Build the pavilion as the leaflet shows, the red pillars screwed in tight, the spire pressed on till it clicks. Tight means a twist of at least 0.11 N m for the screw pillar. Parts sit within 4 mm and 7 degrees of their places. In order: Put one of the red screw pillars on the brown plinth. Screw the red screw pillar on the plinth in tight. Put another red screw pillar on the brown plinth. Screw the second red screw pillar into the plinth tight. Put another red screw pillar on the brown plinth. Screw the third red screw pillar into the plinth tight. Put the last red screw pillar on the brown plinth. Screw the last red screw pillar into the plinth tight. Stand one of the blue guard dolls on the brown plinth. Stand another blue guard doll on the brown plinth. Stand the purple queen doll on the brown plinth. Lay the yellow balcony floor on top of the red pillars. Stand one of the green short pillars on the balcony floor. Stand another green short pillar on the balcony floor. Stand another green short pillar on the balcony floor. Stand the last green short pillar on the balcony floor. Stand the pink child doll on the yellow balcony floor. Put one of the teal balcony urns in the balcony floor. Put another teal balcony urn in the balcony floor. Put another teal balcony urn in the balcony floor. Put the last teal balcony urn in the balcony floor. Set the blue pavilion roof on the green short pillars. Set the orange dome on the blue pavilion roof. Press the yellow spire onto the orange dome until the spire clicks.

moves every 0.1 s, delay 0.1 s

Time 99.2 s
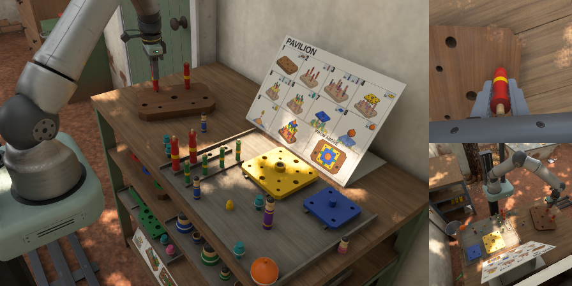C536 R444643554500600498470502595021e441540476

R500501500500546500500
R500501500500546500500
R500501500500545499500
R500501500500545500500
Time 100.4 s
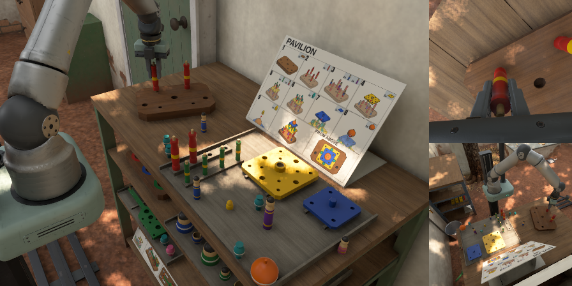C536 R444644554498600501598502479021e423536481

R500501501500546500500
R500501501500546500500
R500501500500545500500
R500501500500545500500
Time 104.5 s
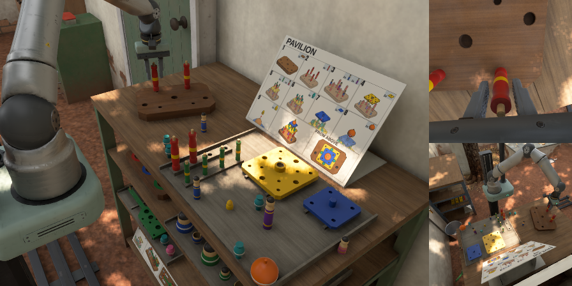C536 R444644555502600500408502462033e400542488

R500500500500452500500
R500499501500452501500e512496496
R500499500500452501500
R500500500500452500500
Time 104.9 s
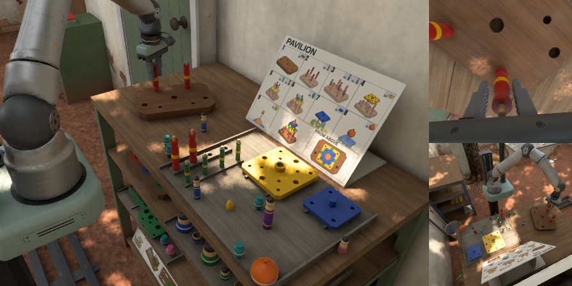C536 R444644555501600501457501410033e406539486

R500500499500452500500
R499500500500452500500
R499500500500452500500
R500501500500452500500
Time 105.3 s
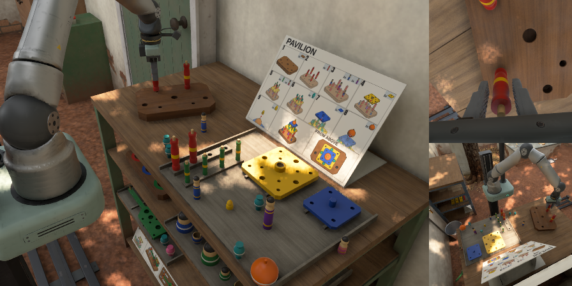C536 R443644555500600502529502404033e413538484

R500500500500452500500
R500500500500452500500
R500500500500452500500
R500500501500452500500
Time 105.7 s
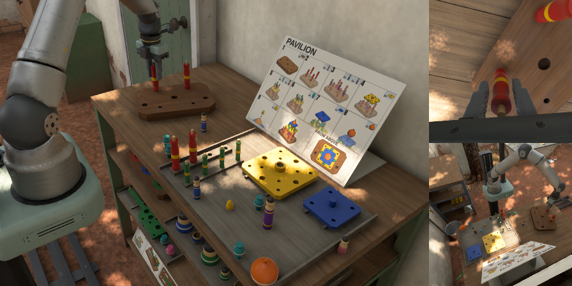C536 R443644554499600501586502449033e419537482

R500500501500452500500
R500500500499452500500
R501500499499452500500
R500500499500452500500
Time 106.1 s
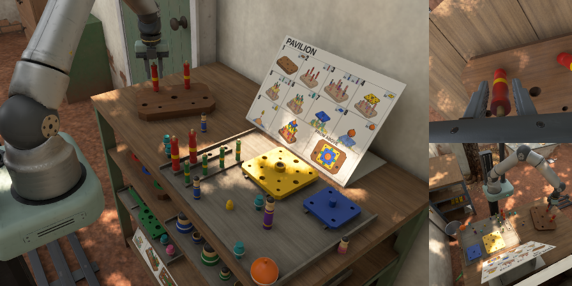C536 R444644555499600499598501520033e426537481

R500500499500452500500
R500500500500452500500
R500500501500452501500
R500501500500452500500e512503497
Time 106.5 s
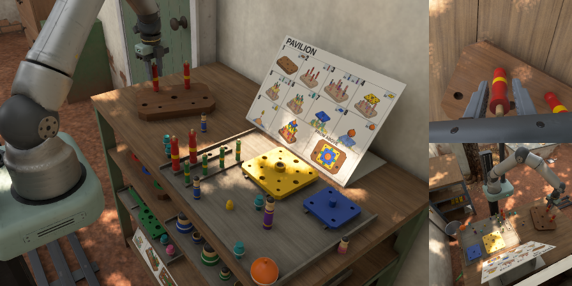C536 R444644555499600499559502580033e432538479

R500501500500452500500
R499500500500451500500
R500500500500452500500
R500500500500452500500
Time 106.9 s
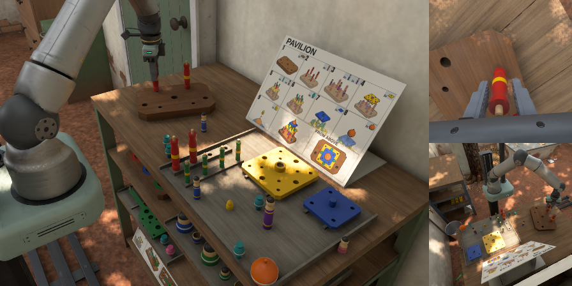C536 R444644555500600498490502599033e438539477

R500500500500452500500
R501500500500452500500
R500500500500452500500
R500500500500456501500
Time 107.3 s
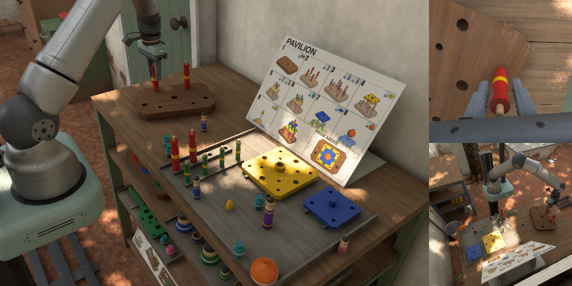C536 R444644555502600499426502567033e445541475

R500500500500462501500
R500499500500470500500
R499500500500478500500
R499500500500487500500
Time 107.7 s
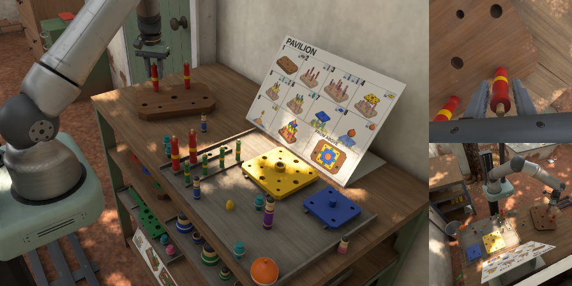C536 R443644555502600499402502520033e450544474

R500500499500495500500
R500499500500499500500
hold
R500500500
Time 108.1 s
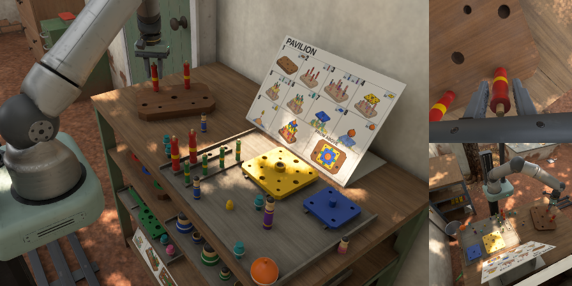C536 R444644555502600500401502512033e451545474

R499500499500500500467
R500500500
hold
hold
